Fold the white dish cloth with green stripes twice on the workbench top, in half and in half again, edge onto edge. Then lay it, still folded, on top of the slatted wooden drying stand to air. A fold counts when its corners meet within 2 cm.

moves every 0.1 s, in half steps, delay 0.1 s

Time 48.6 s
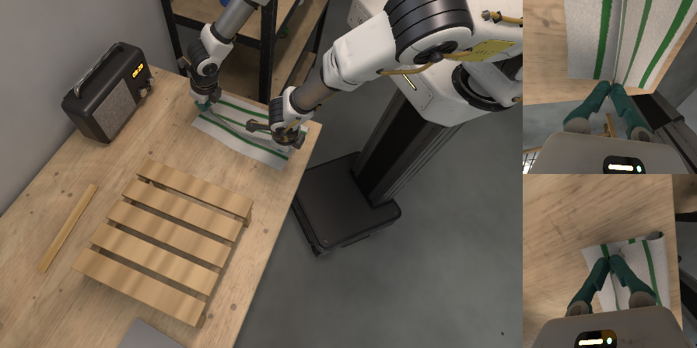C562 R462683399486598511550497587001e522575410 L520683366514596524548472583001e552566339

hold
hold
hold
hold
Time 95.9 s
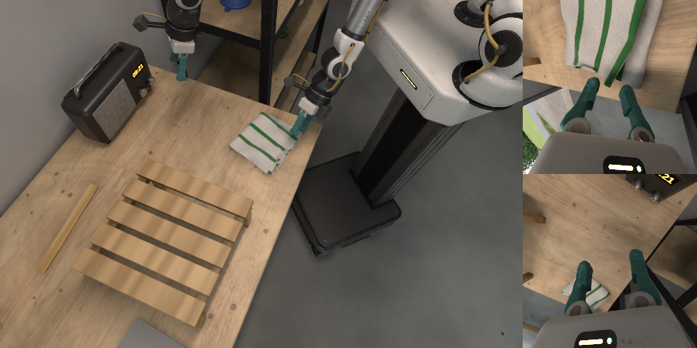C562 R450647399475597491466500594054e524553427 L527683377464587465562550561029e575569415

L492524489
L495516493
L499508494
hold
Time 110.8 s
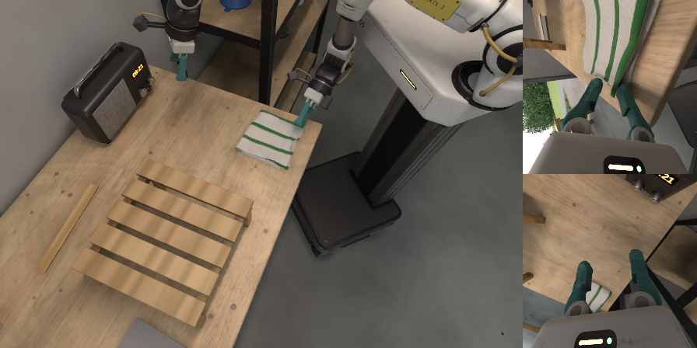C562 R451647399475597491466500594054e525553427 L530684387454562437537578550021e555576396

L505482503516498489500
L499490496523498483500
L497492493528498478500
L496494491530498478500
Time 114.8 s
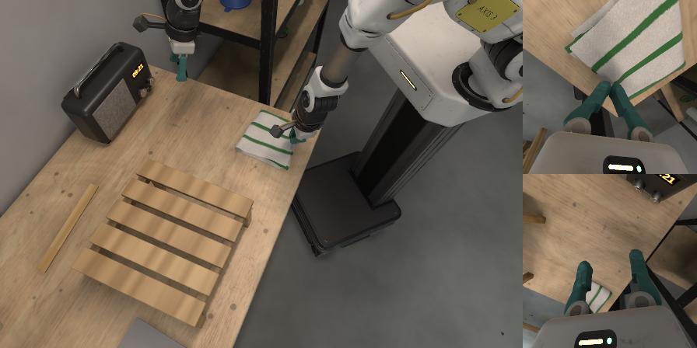C562 R451647399475597491466500594054e525553427 L524682371482597515470480593000e554555361

L491504473518448507500
L492508471515450505500
L493508473515450505500
L493508473517450505500
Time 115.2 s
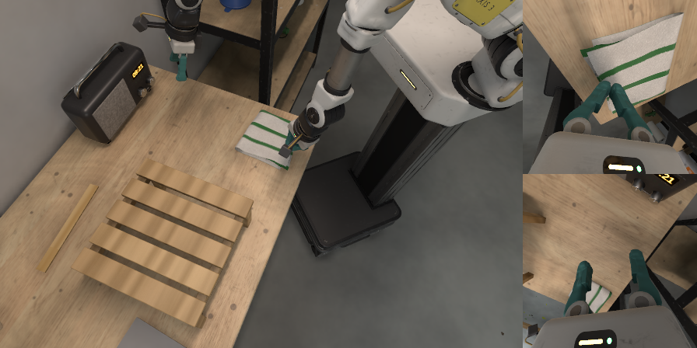C562 R450647399475597491466500594054e525553427 L522683365473594518440469574000e553557362

L493508473518450507500
L493508473518452507500e493514473
L493508475515454505500
L495504483511466504500
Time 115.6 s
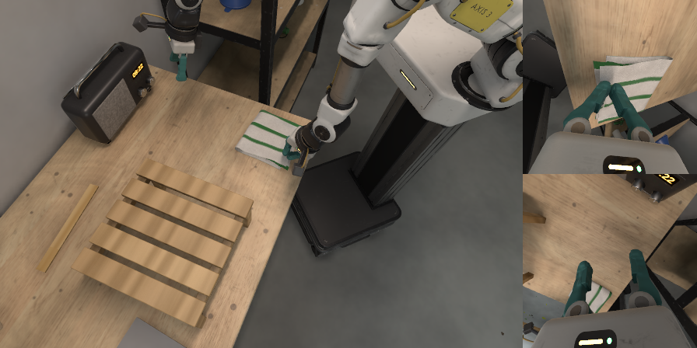C562 R450647399475597491466500594054e525553427 L520685360463591518421459545000e551560358

L498502488507476503500
L501500494504488501500
hold
hold
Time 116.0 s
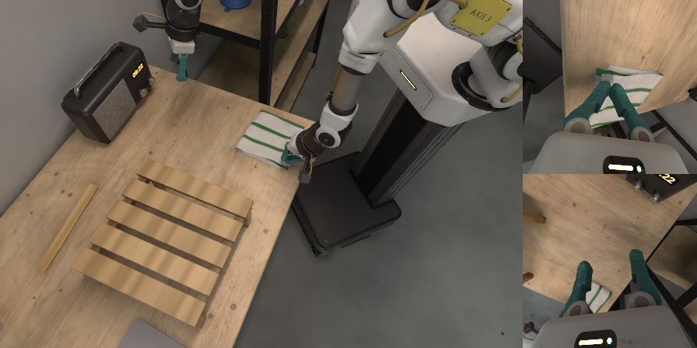C562 R451647399475597491466500594054e525553427 L519685358460590517417456535000e551561357

hold
L500508500
L498516500498500498500
L498522500497500496500
L500524500
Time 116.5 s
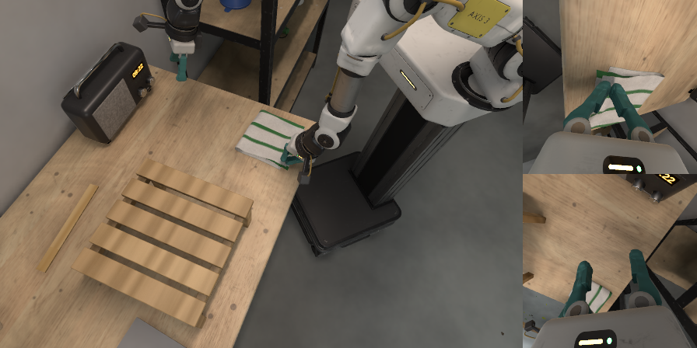C562 R451647399475597491466500594054e525553427 L519688358461590516417457535000e550564357

L500522500499500496500
L502516500
L502508500
hold
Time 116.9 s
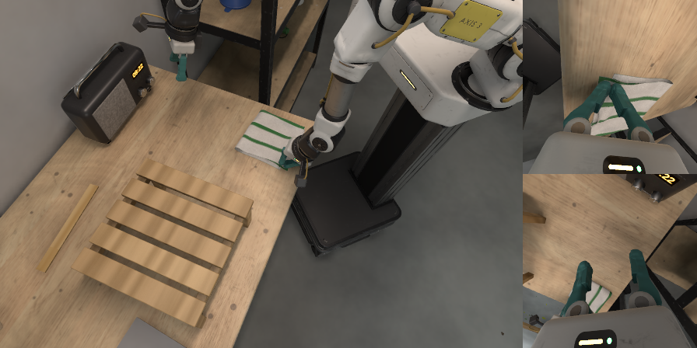C562 R451647399475597491466500594054e525553427 L518692358463591516416459535000e549567357

L500504500
L496504501
L492504502
L490504500
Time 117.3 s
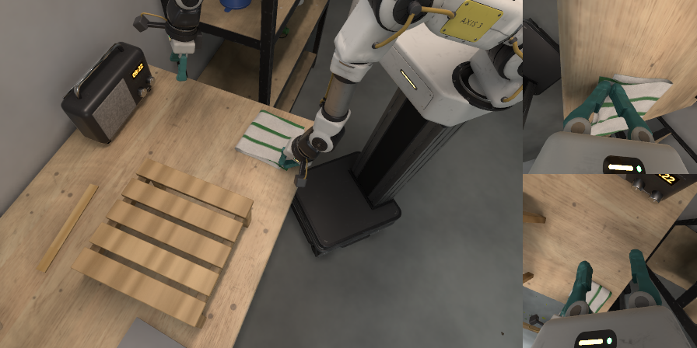C562 R451647399475597491466500594054e524553427 L518692358463591516416459536000e549567357

L488504500
L490504502
L494504501
hold
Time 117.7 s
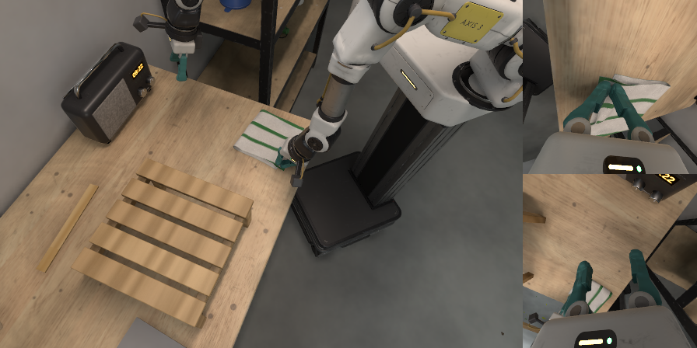C562 R451647399475597491466500594054e524553427 L516692358463591516416459535000e549567356

hold
hold
L500494500
L500484500
L498470502498500500500
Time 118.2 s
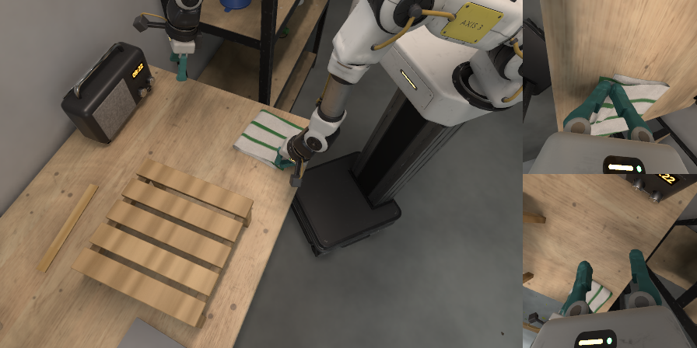C562 R450647399475597491466500594054e524553427 L515691358463591516416459536000e549566356

L499458506494500499518
L490458512485502497500
L479468518477502494529
L468476526468502494500
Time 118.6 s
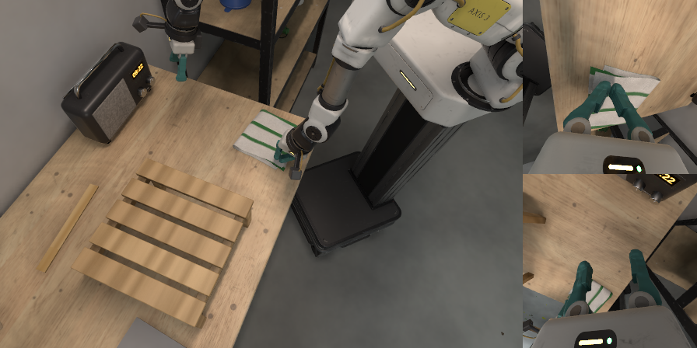C562 R451647399475597491466500594054e525553427 L514684360464593510415463539012e552559363

L463480531464502493513
L462482534460502493500
L462484534460502493500e514520585
L462486534458502494500e507526560
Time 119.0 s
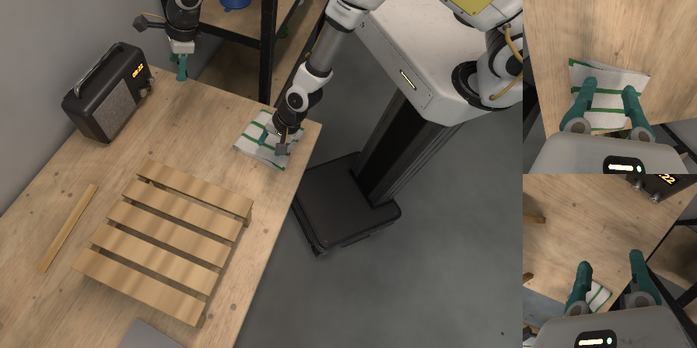C562 R450647399476597491466500594054e525553427 L506680366469594487415479548036e555560382

L461490530458500494500e500534541
L461498530460502493500e495548538
L461504530460502493500
L463506530460502493500
